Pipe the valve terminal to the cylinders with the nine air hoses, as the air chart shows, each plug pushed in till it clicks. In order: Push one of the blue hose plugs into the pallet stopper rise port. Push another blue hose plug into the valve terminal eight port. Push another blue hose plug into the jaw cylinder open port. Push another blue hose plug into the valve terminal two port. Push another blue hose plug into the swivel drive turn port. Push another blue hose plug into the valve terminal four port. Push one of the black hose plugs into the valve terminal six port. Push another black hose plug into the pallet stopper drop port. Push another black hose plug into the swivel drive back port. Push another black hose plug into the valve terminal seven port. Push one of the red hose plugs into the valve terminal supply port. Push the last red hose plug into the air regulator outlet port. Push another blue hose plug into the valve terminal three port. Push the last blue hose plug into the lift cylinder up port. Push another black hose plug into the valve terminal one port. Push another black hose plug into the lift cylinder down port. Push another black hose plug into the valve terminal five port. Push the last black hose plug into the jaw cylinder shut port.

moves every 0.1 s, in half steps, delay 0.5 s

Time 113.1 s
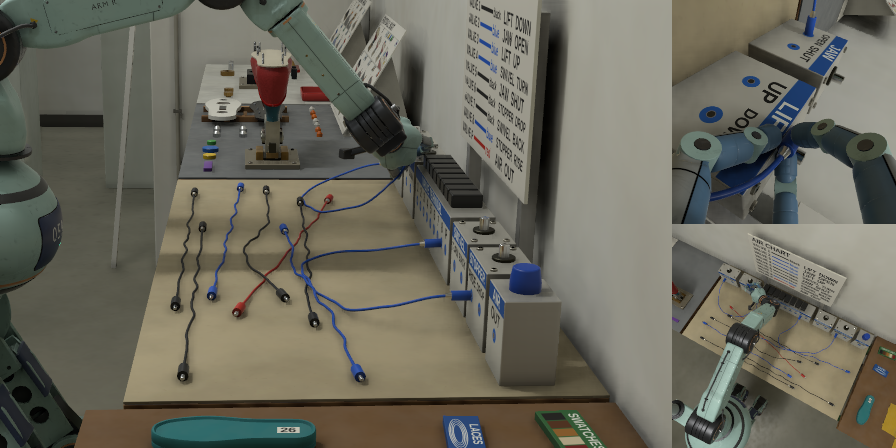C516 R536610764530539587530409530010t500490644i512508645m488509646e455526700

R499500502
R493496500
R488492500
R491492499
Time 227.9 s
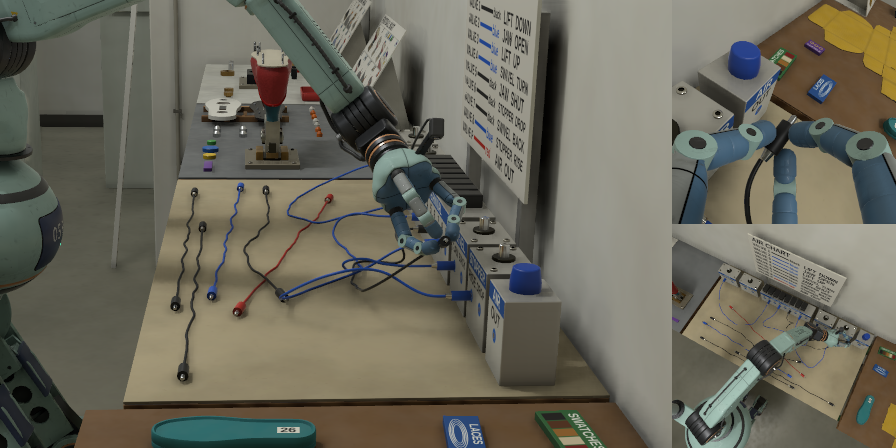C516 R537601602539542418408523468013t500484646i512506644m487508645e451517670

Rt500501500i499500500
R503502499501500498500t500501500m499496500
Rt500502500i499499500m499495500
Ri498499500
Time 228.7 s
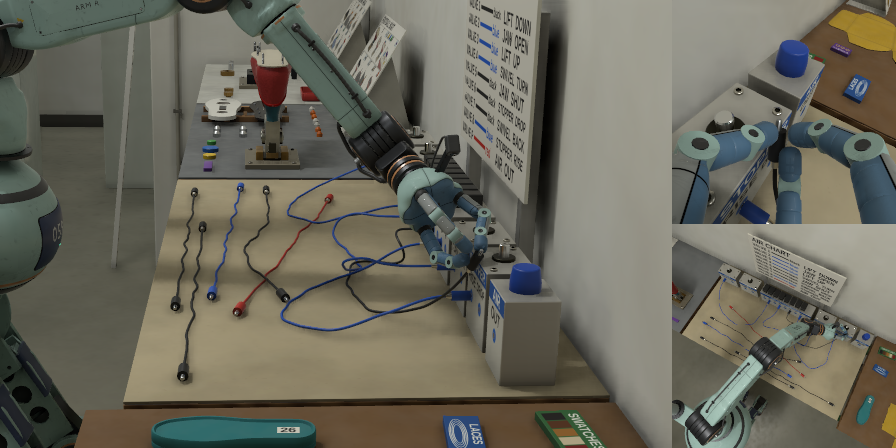C516 R545607606544539419411532467010t500486645i511506645m491511645e454525671

R500502500492478497500m499495500
R498502499492478497500
R498502499491478499500
R498502499491478499500
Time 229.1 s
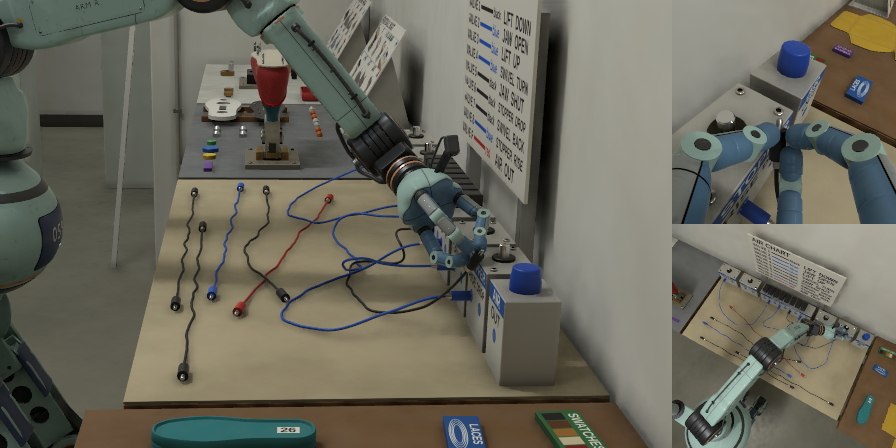C516 R545607606547537420413531463007t500488645i508505644m493510644e454524670

R498502499490478496500
R498502499490478496500
R500500500500500500500
hold
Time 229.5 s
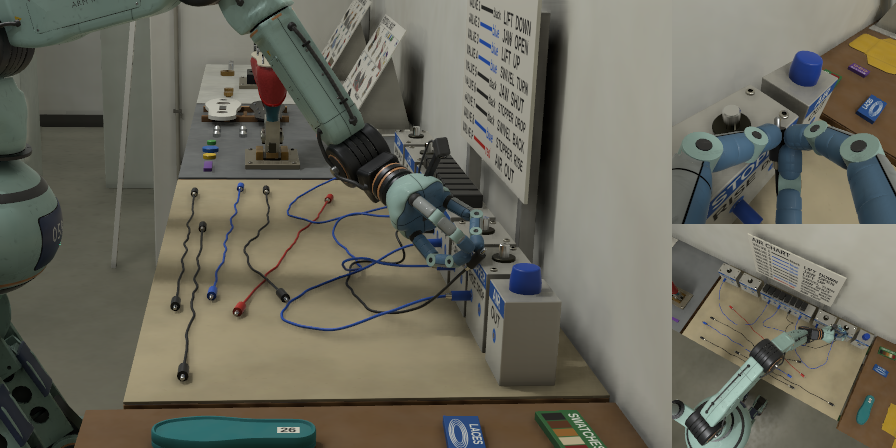C516 R545607606560531426420530447004t500489645i508504644m494508643e452521667

hold
hold
hold
hold
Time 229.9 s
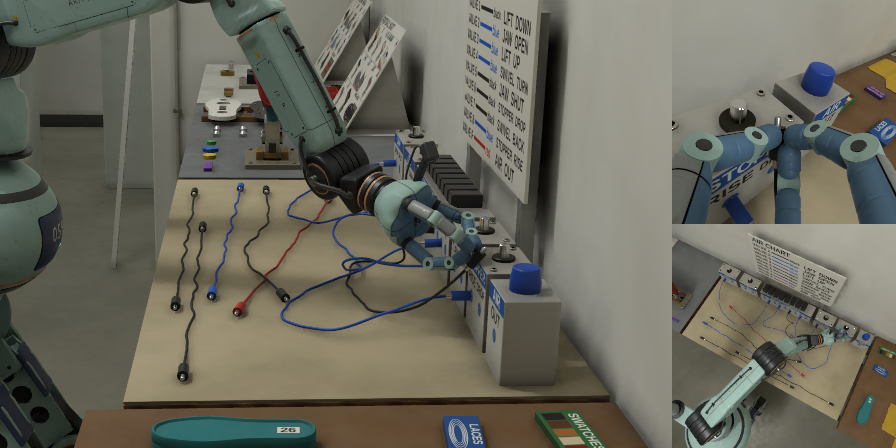C516 R544607606570526433429527435003t500489645i508504644m495507643e452521665

R503502499499498502500
R503502499492490502500
R501502498483482504500
R501502498481476504500
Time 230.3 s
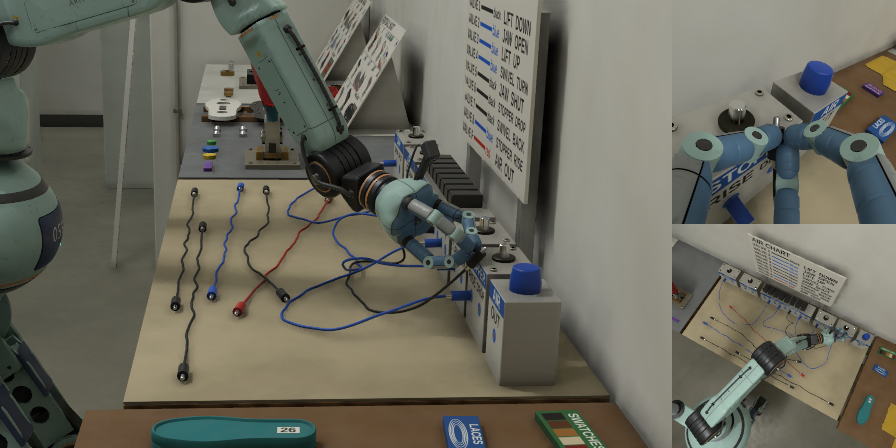C516 R544606606568527431426528438003t500489645i508504644m494506643e452521666

R500504500481476504500
R500504500481476504500
R499504497480476506500
R499504497480474506500
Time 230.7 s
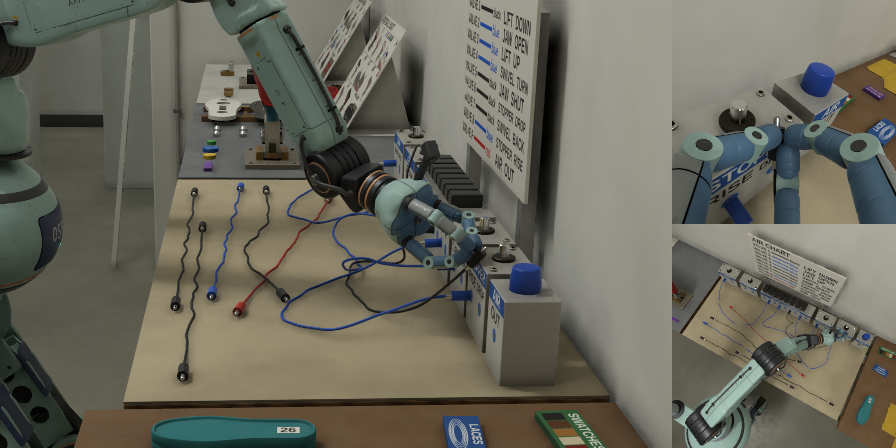C516 R545606606571525434429524434003t500489645i508504644m495507643e452521664

R498504499481474504500
R498504499481476504500
R499502497481476504500
R499502497481474504500t500501500
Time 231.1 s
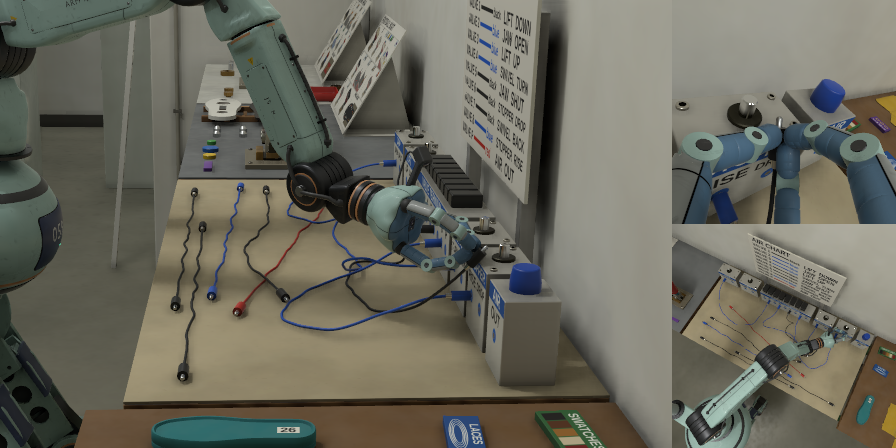C516 R545606606581518444442510419003t500489645i508504644m495507643e450522660

R499502497480474506500
R499502497480476506500
R499502497481476504500
R499502497481476504500i498500500
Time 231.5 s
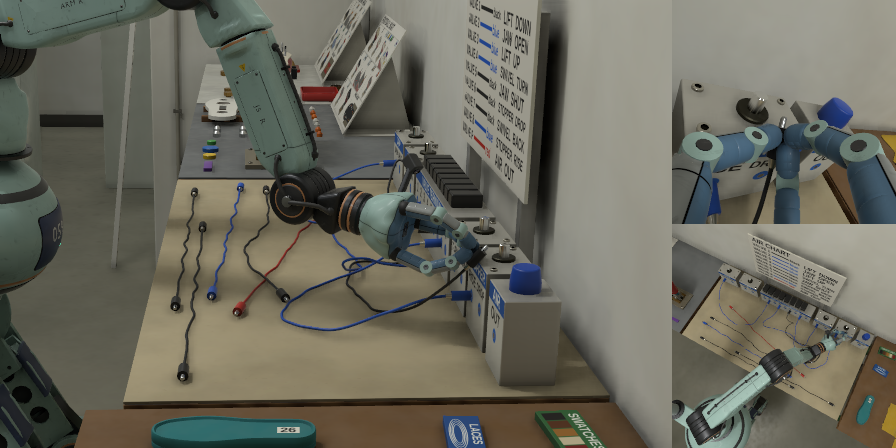C516 R544607607589514457457495410003t500489645i508504644m495506643e449523654

R500504496481476504500
R499502497489486503500
Rm498499501
R502500501500498500500
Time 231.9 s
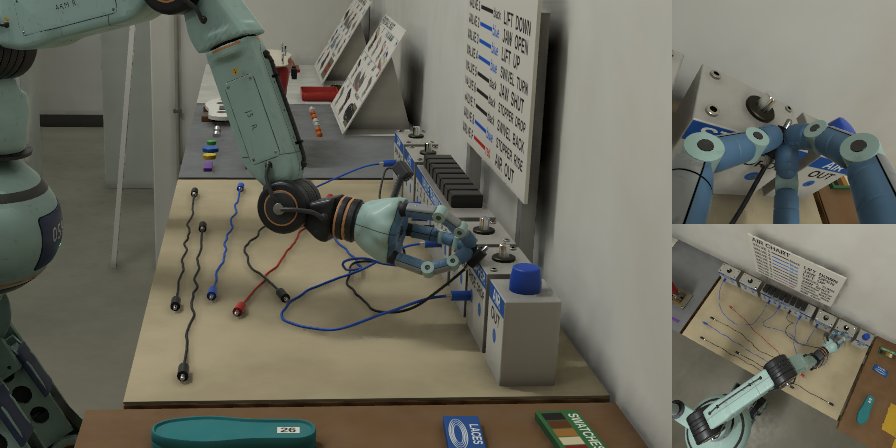C516 R544607607595513470473481406002t500490644i508504644m494506643e447524649

Rm499499501
hold
hold
R504502498t500501500
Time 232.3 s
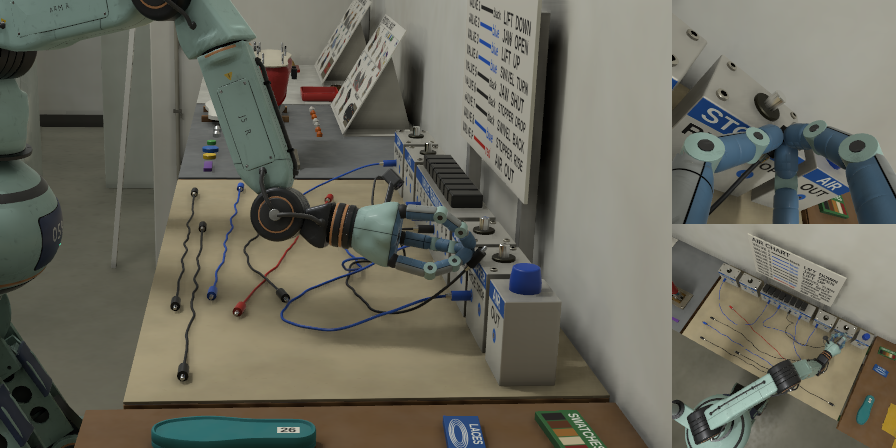C516 R544607606598513483488469406001t500490644i508504644m494505643e445525645

R505504496
R503504495i498500499
R503504495t500497502i503502502m495502504
R504504493m493502504
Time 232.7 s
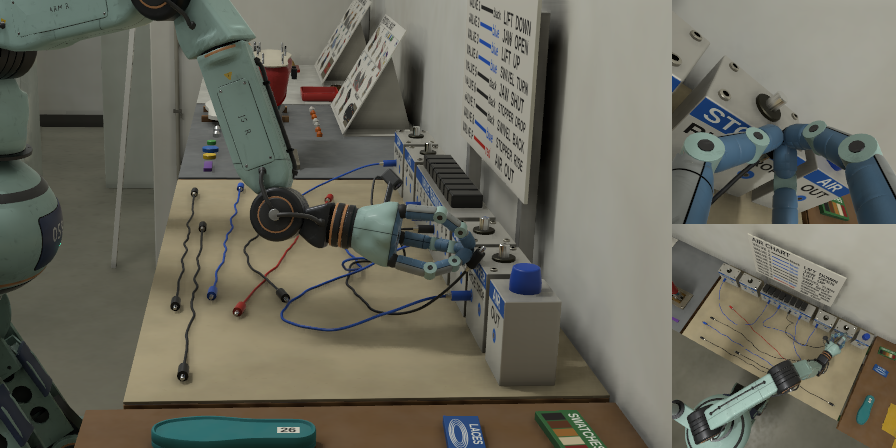C516 R544607607598513484488469406001t500490645i508504644m494504643e445526644

R504506493i502502502m492502505
R506506494m489502506
R505506496m488502506
R504508498m486502507
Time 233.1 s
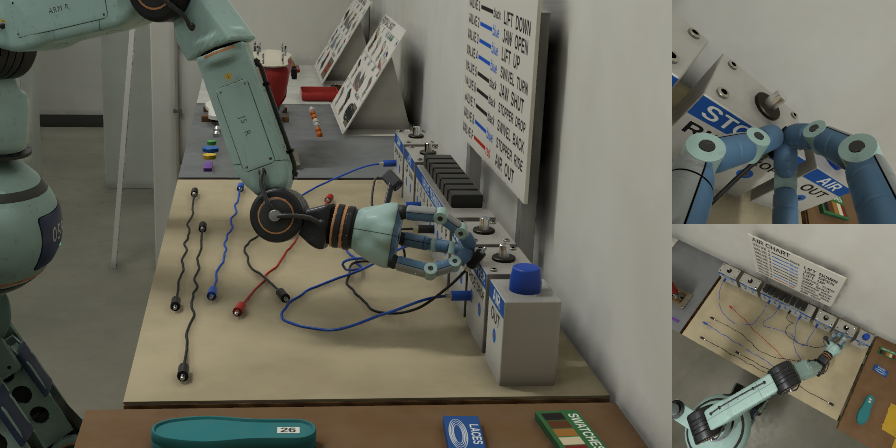C516 R544607606598513484488469406001t500491645i508504645m495504643e445526644

Rm486501506
Rm485501506
Rm490498503
Rm496497500
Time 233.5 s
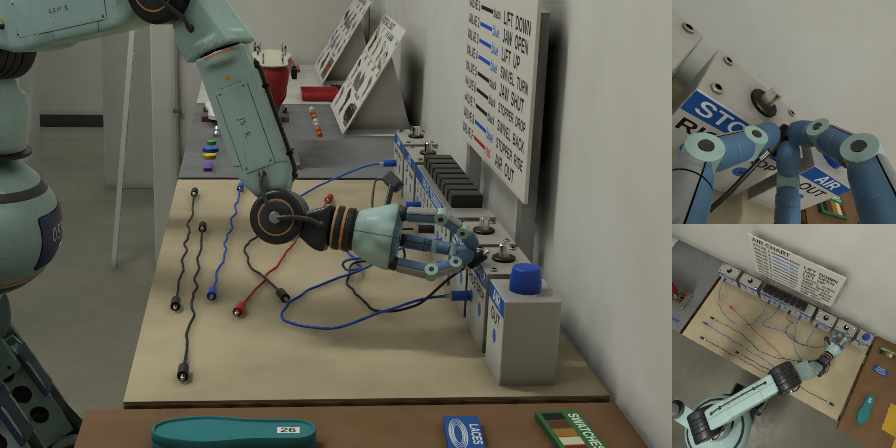C516 R544607605598512484488469406005t500488647i511506647m496506643e445527643

Rm501497499
Rm505499498
Rm507499497
Rm508498497
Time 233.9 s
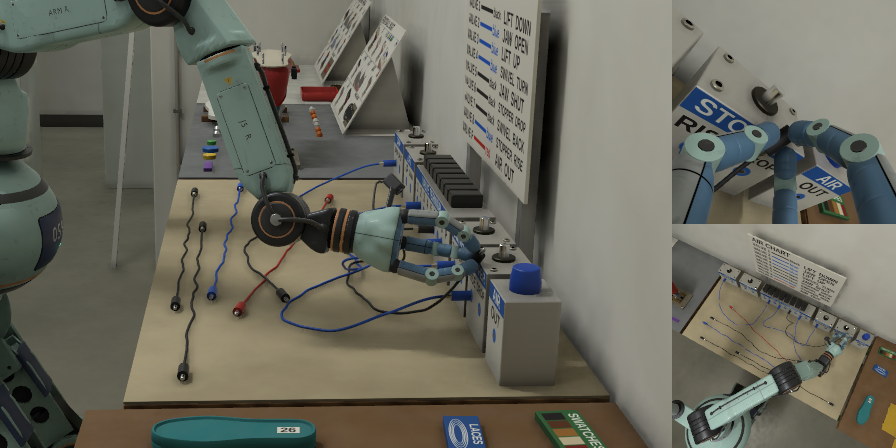C516 R545608604598513484488469406013t500488647i511506647m483509650e445527643

Rm508497496
Rm508497496
Rm508496496
Rt500502499
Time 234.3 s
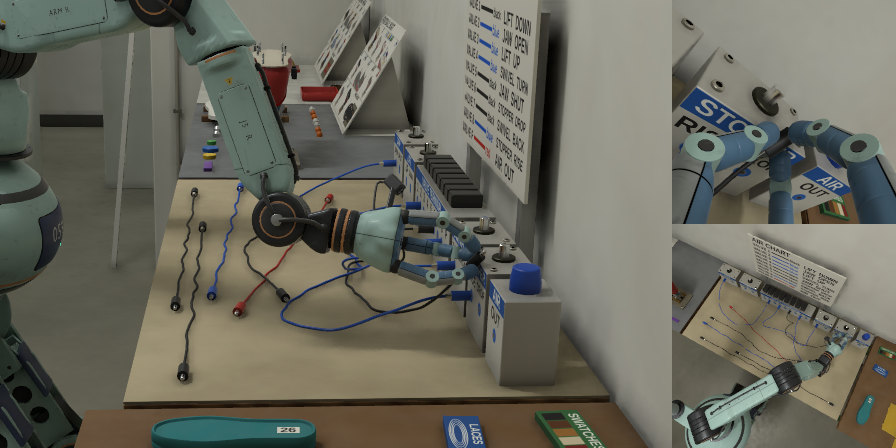C516 R545608604598513484488469406014t500487647i511506647m481507650e445528643

Rm506496497
hold
Rm505495498
Rt500503499
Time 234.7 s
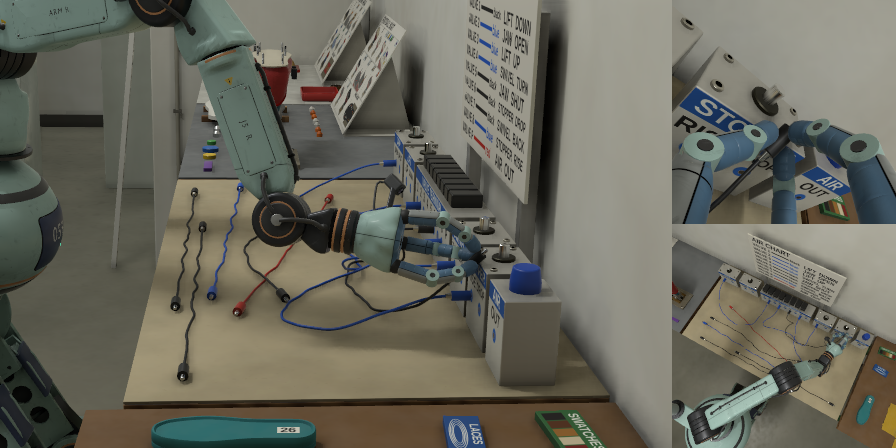C516 R545608604598513484488469406011t500486647i511506647m488508647e445528643

Rt500504498m504494498
hold
Rm503494497
Rt500505498m503493497
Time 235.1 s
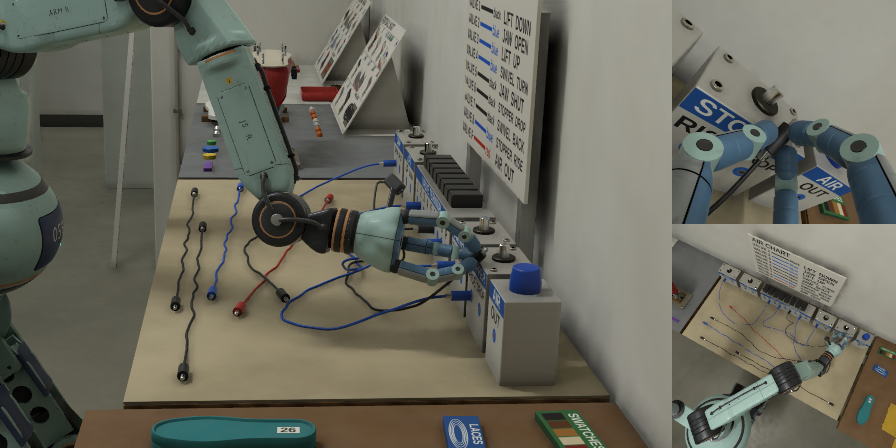C516 R545608604598513484488469406011t500486647i511506647m490508646e445527643

R500500500502502501500
R500500500509506501500
R502500501513510501500t500506497
R502502501516512501500m503493497
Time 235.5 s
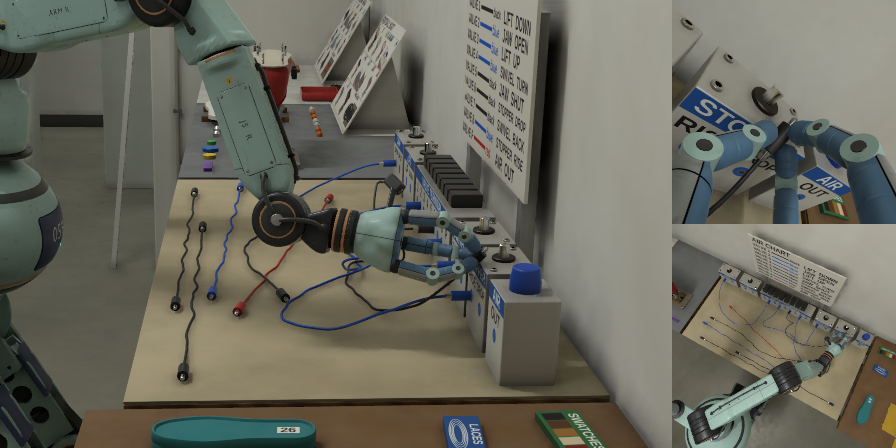C516 R545608604598513484488469406010t500486647i511506647m490508647e445527643

R500502500519512500500
R502500501521514501500t500507497
R503500499522516502500
R503500499523518500500m503492497
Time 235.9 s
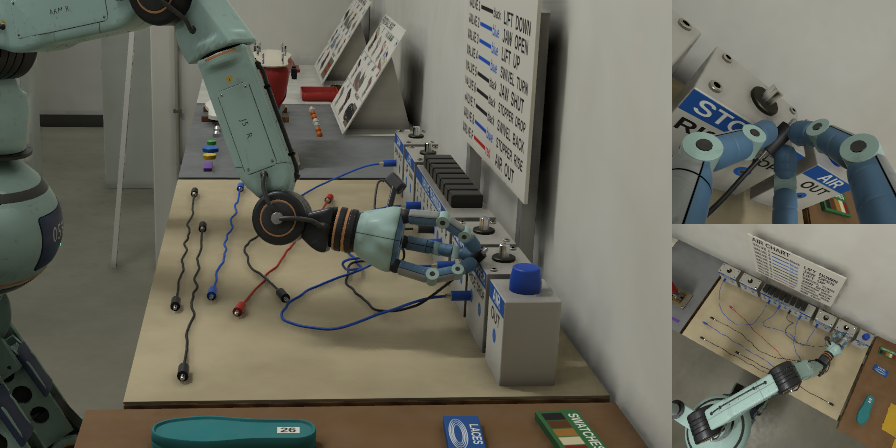C516 R545608604597514482486472405010t500486647i511506647m490507647e445527644

R502498501523520500500
R502498501525520502500t500507497
R503498499526522500500
R503498499526524500500m504491497
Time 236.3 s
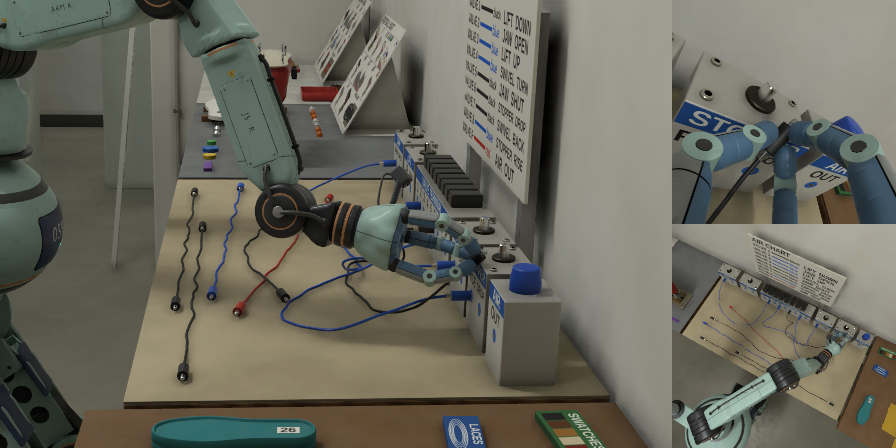C516 R545608604595518474476487404010t500486647i511506647m489507647e446524647

R503498499526526500500t500507497
R504498500526526500500m504491496
R503498502522524499500t500507497
Rm505490496
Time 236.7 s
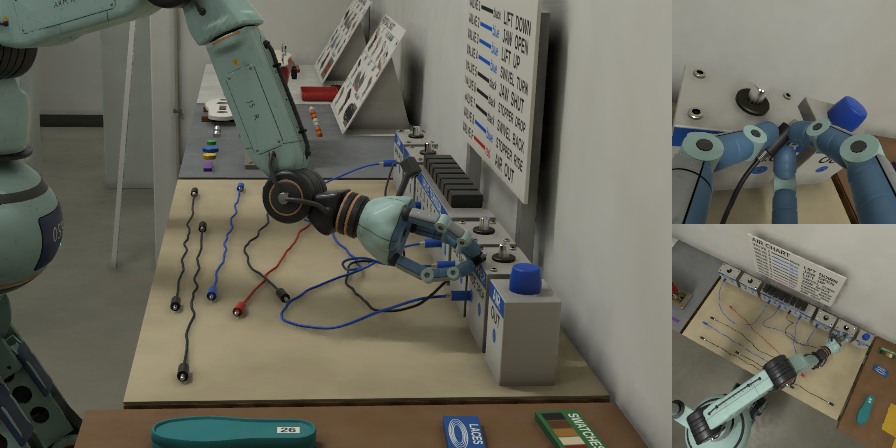C516 R545608604590524464462505408010t500487647i511506647m489507647e447521652

Rm505490496
hold
hold
Rm506489495
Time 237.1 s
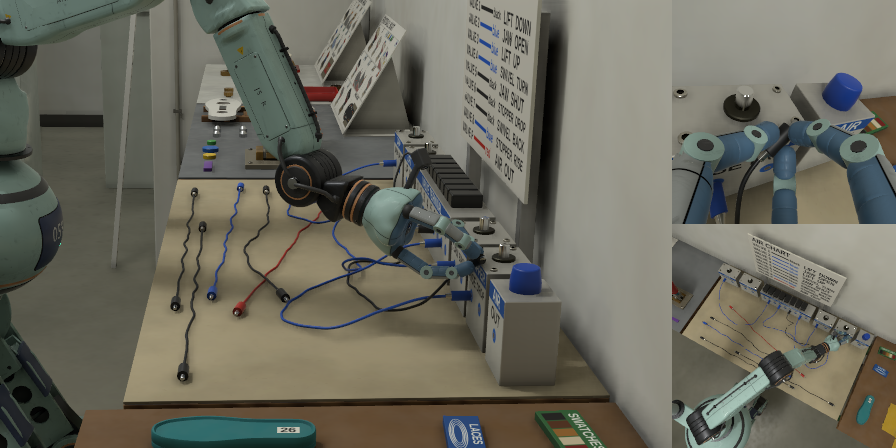C516 R545608603583532453446523419010t500487647i511506647m488508647e448518656

R502500501503502499500
R503502499510514499500
R504502500519526500500
R506502502521530501500m507489495
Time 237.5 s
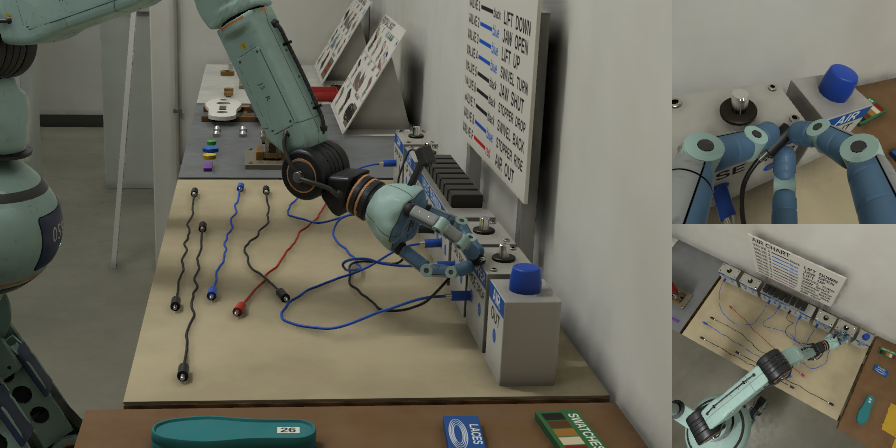C516 R545608603581533451443524422010t500488647i511506647m488508647e448518657

R506502502521532501500m507488495
R506502502518534502500
R508502503518534502500
R508502503515534502500m506487494
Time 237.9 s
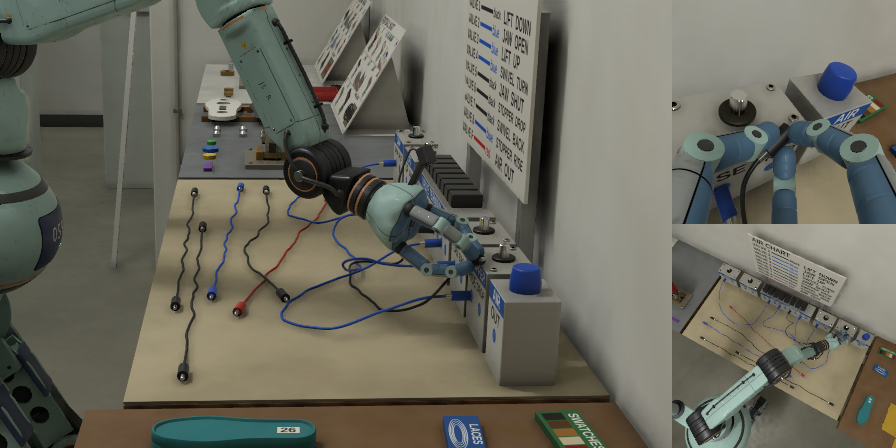C516 R545608603579534449440527425010t500488646i511506647m488507647e448517658

R508502503514534504500
R507502500511532505500t500506498m506486494
R506502502508530505500m505485494
R506504502503524507500
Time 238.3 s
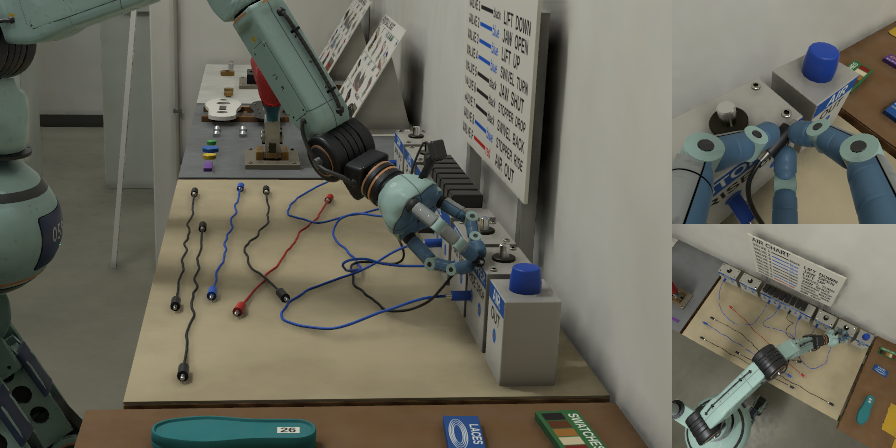C516 R545608603565542437424537446010t500488646i511506647m489508647e450517663

R506504502497516505500
R506504502492512505500m504484494
R504504500491510504500
Rm503483494
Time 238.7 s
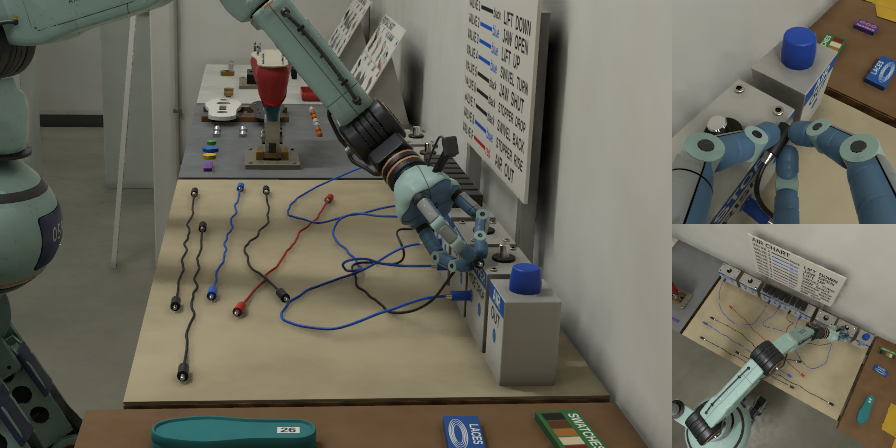C516 R545608603546551427412539472009t500488647i511506647m490509647e452521668

R504504500t500507497
hold
Rm502482495
R502502501t500507496m502482494
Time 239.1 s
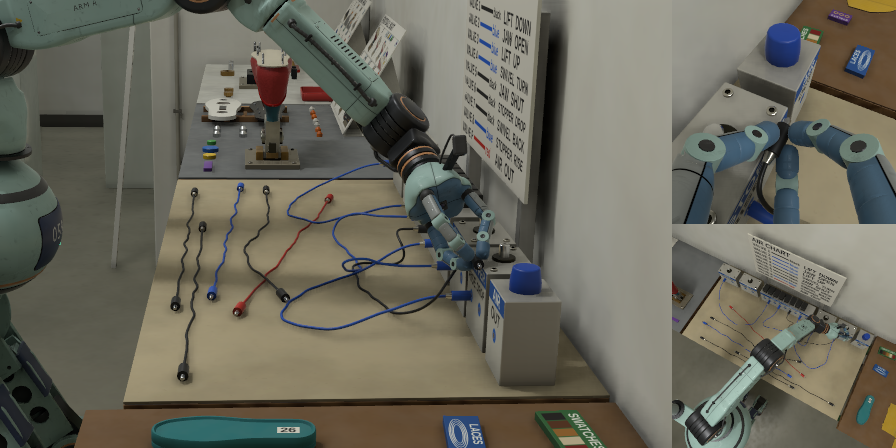C516 R546608603536551422408536482009t500487647i511506647m491508646e454526669

hold
R503502499m502482494
Rm502482494
Rt500506496i501501499m500483494
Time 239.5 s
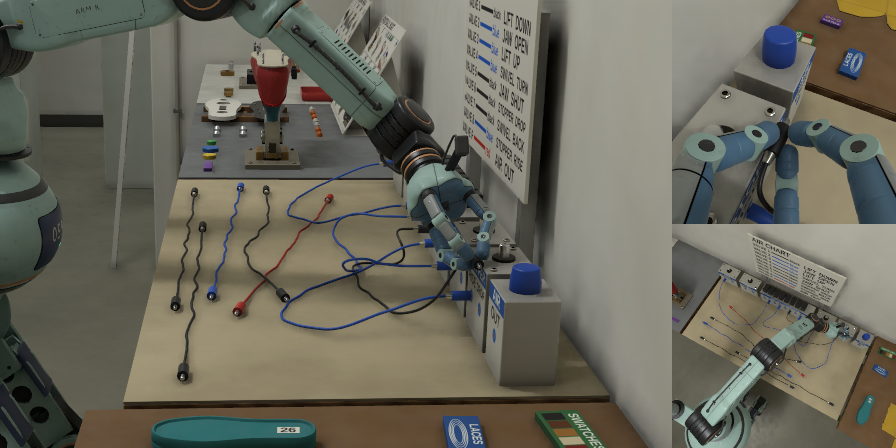C516 R546608604533549420408535483009t500487647i511506647m491508646e455528670

R504502500
R506502502t500504497i503502500m498484495
R506504502m498485495
R506506502t500505497m497486496
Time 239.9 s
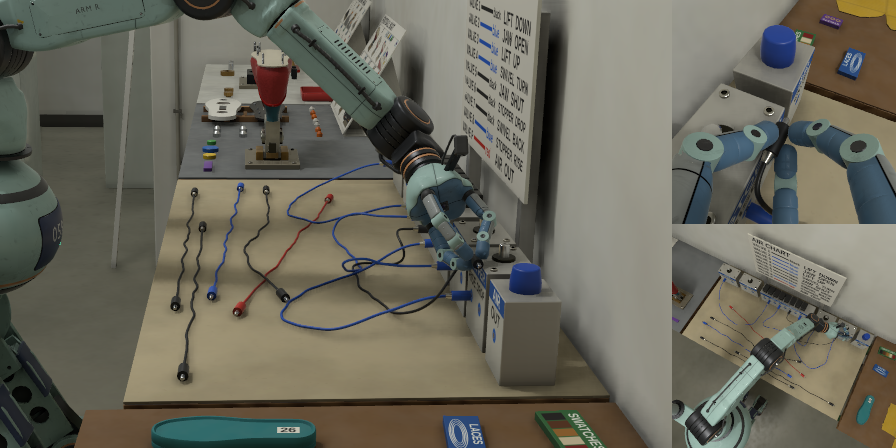C516 R545608604533550420408535483009t500487647i511506647m490507646e455527670

R504510500m498489496
R504510500m498490497
R503510502m498490498
R505512503m498491498
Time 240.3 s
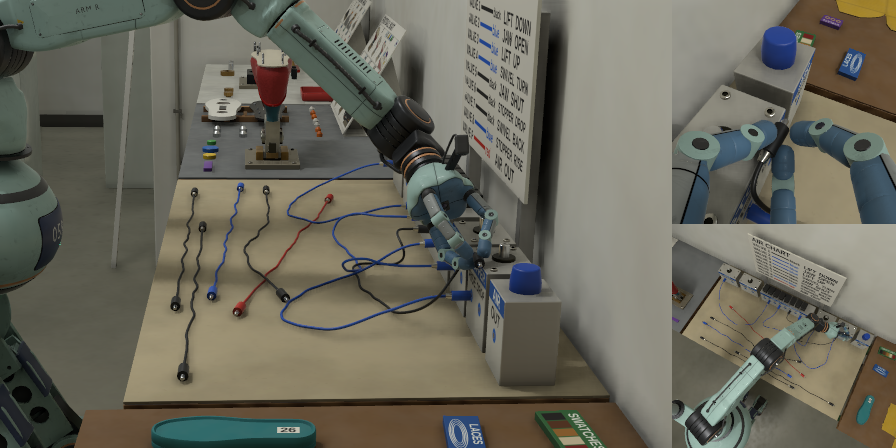C516 R546607604534549420408535483013t500484647i513508646m488503645e455528670

Rt500504498i498498499m500499500
R503510502t500503499i496498498m502502500
Rm502503500
R501510503t500503499
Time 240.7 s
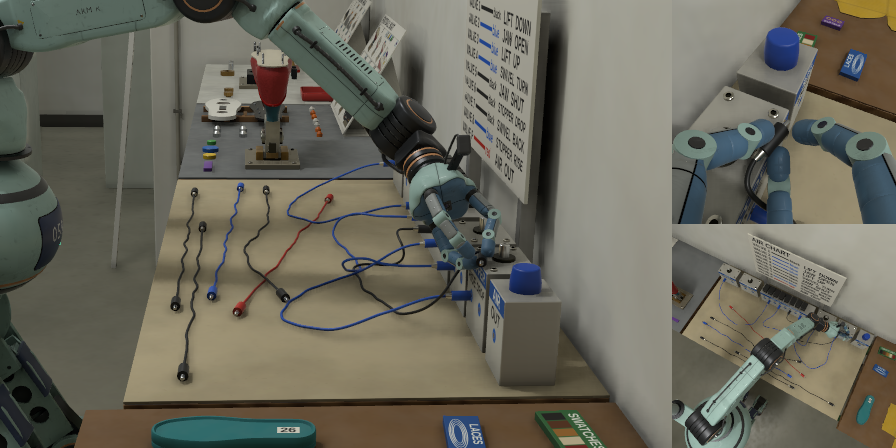C516 R546607604534549420408535483015t500483646i514508647m487503645e455528670

hold
hold
hold
R499506502t500503499
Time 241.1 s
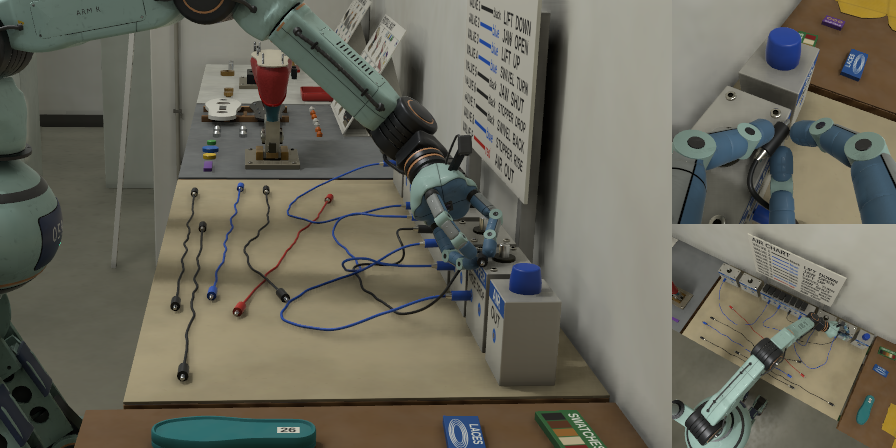C516 R547608604534549420408535483012t500483646i511506645m489506645e455529670

R500506500t500502499i502501501m498501501
R500504500t500501500i504502502m497501502
Ri505502502m496502502
R497502501
Rt500501500i500500501m500500501
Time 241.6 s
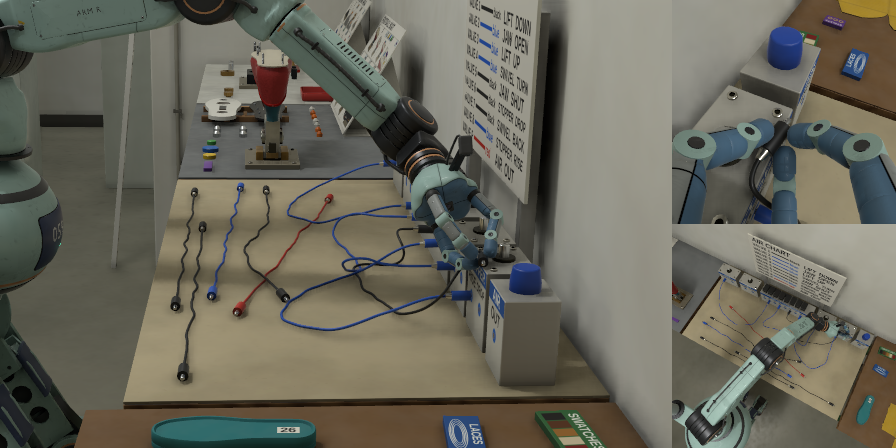C516 R547608604534549420408535483012t500483647i510506645m490506645e455529670

R497502501t500504498i495497498m504497498
Ri495497498
Ri495498498m504497498
Ri498499499
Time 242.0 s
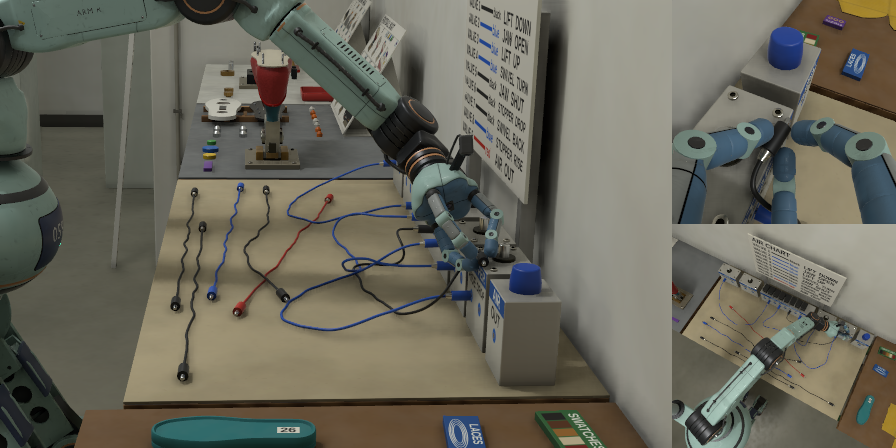C516 R547608604534549420408535483017t500482647i514508646m486508646e455529670

Rt500503499
hold
hold
R499500502
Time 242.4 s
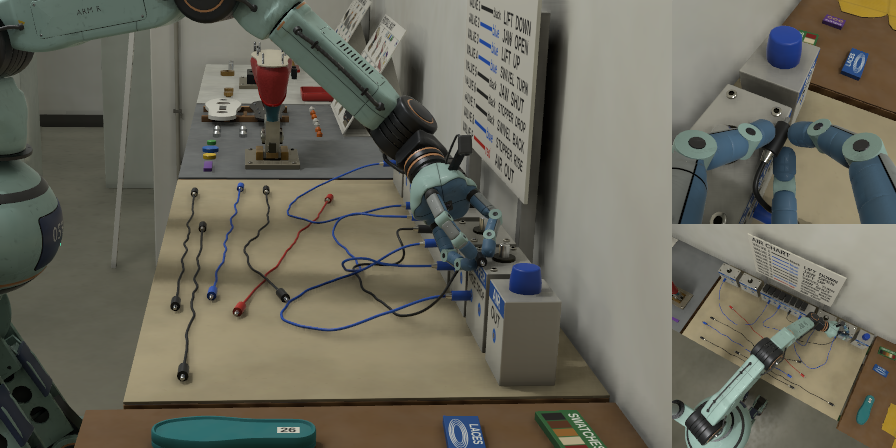C516 R547608604534549420408535483012t500484646i510506645m488507646e455528670

R498498503
R494498506
R492500509
R494502510
R497504508
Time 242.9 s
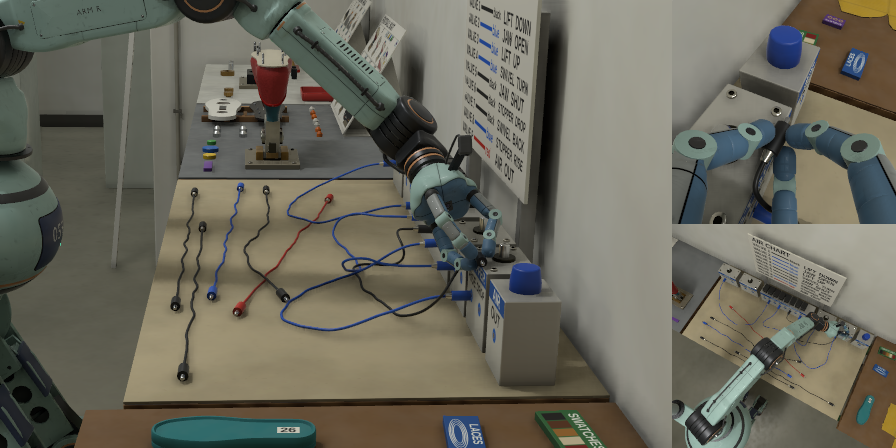C516 R547608604533549420408535483011t500483646i509505645m489507646e455528670

hold
hold
hold
Rt500501499m501498499
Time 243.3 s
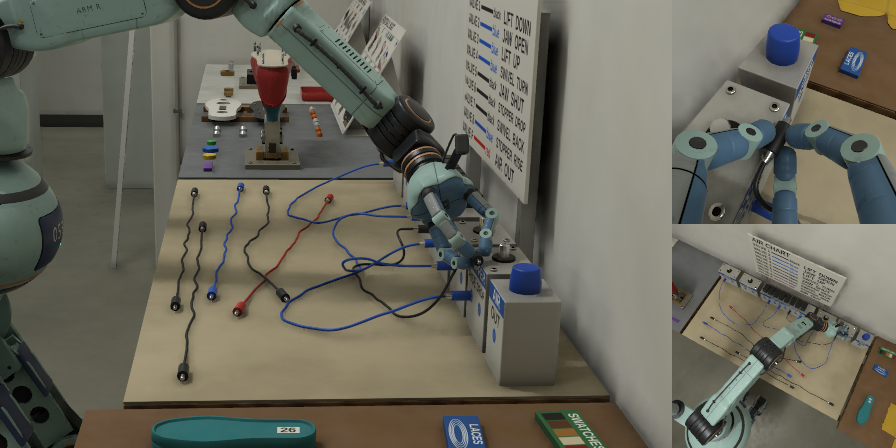C516 R546608606534549420408535483011t500484646i509505645m489508646e455527671

Rt500499500m501500500
R500502500m499500500
R503504499
R504504500
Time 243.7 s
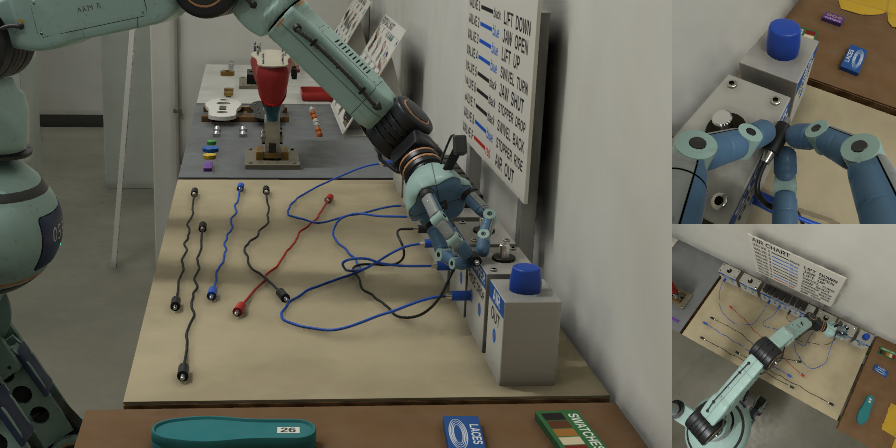C516 R545608607534549420408535483011t500484646i509505645m489508646e455527672

R504504500m500499500
R504504500t500501500
hold
hold
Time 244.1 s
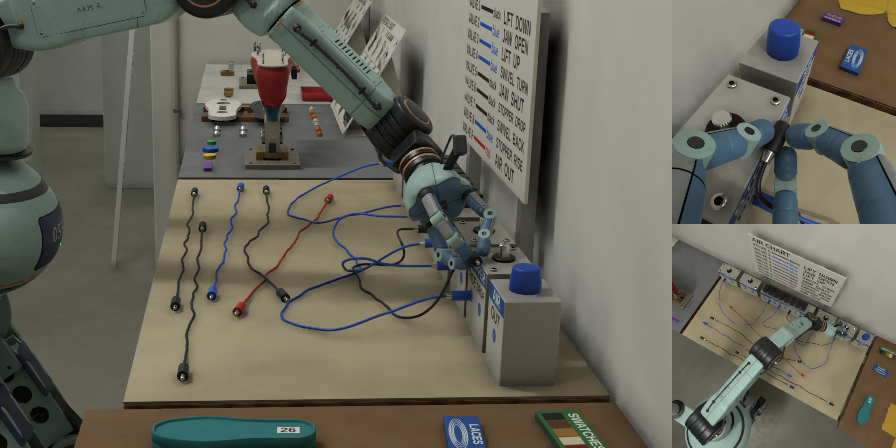C516 R545608607533549420408535483012t500483646i509505645m489508646e455527671

Rt500504500i503501501m499499500
R503502499t500502499i499499500m503497498
Rt500502499
R502502501
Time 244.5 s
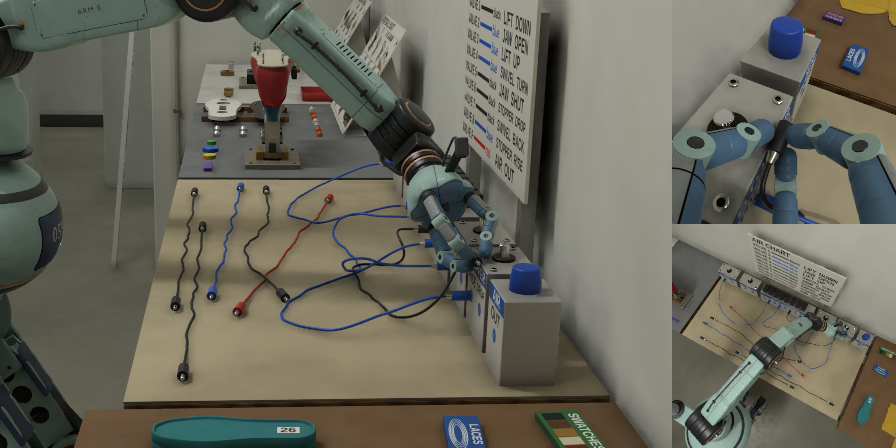C516 R546609607533549420408535483013t500483646i510506645m488509646e455528672

hold
hold
R500502500497498501500m503497499
R500502500494494501500t500501500i499499500m501497500
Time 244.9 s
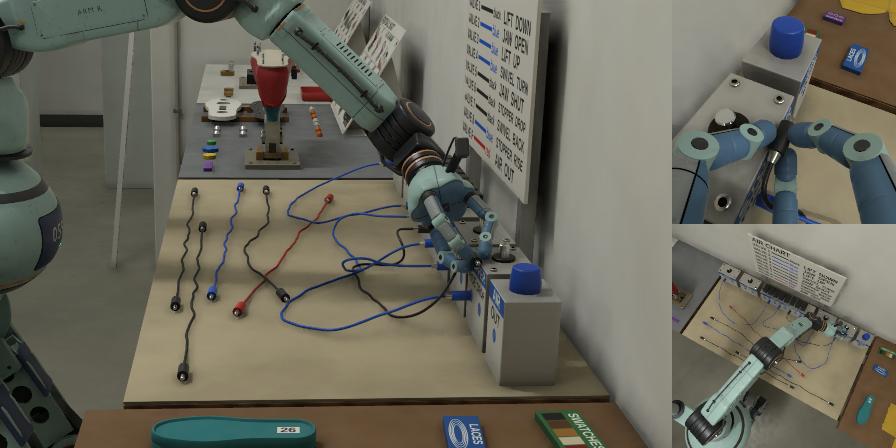C516 R546609607533549420408535483013t500485646i511507645m488509646e455528672

R500502500491490499500t500500501i501501500m499499500
R501504498487486499500t500499500i503502500m497500500
R501504498485484498500t500499500i503502501m497500500
R500504500487486499500i503501501
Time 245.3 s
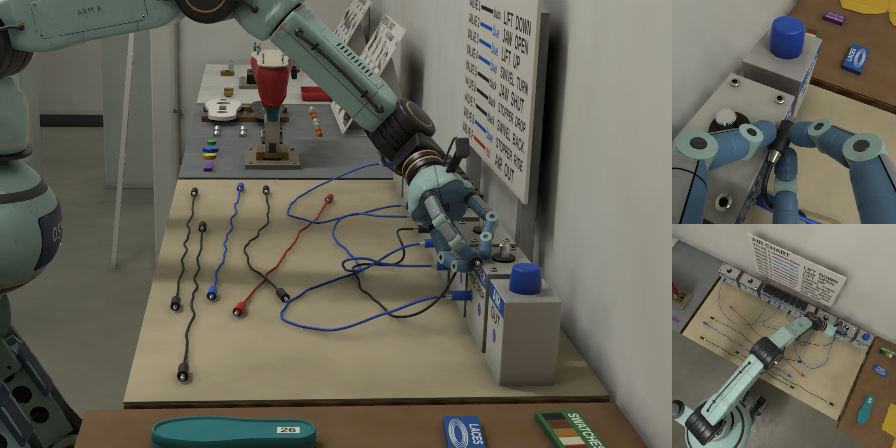C516 R546609607533549420408535483012t500485646i511507646m488509646e455529672

Ri502500501
hold
hold
Rt500501500i498498499m502499499
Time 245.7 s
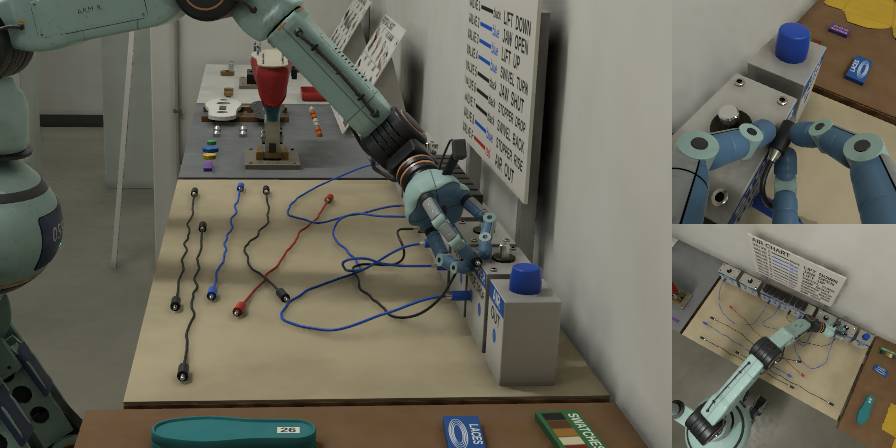C516 R546609607540542419410533472015t500484647i513508646m487508646e455528671

Rt500503499i496497498m503498498
hold
Ri496498498m503498499
hold
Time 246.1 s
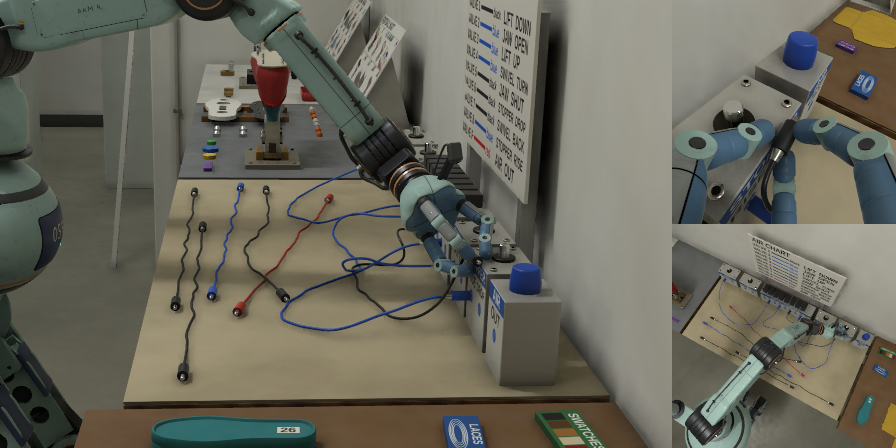C516 R546610607544539419411532467018t500483646i515509647m486508646e455528671

hold
hold
hold
hold
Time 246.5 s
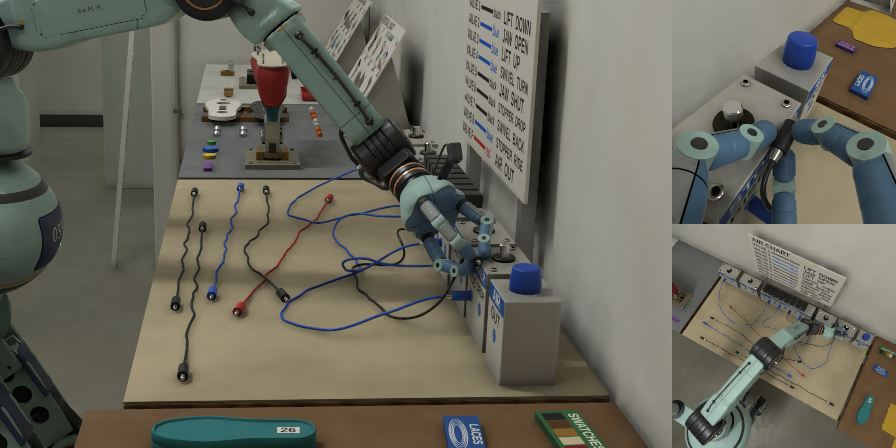C516 R546610607544539419411532467014t500485646i514508646m487507645e455528671

hold
Rt500504498i493496497m506497497
Rt500509496i488493494m511494494
Rt500511495i484491491m514492492
hold
Rt500512494i483490490m515491491
Rt500514493i481489488m516490489
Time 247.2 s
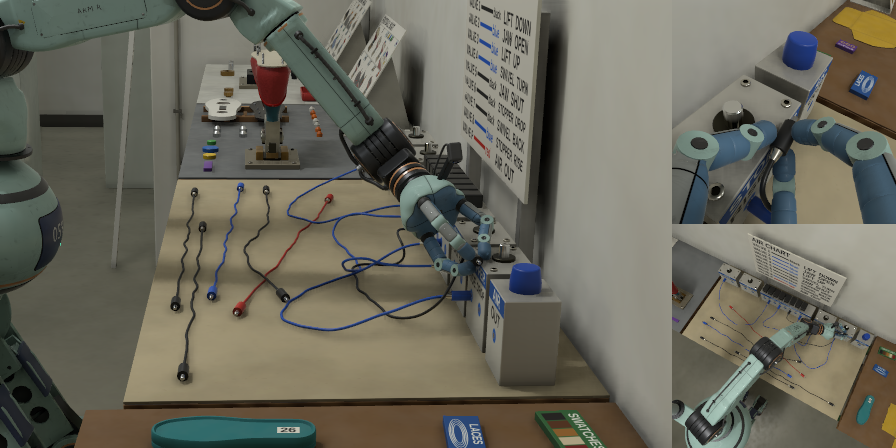C516 R546610607544539419411532467013t500485646i513507646m488507646e455528671

Rt500514492i480489487m517489488
R501500503t500514492i479489487m517489488
hold
hold
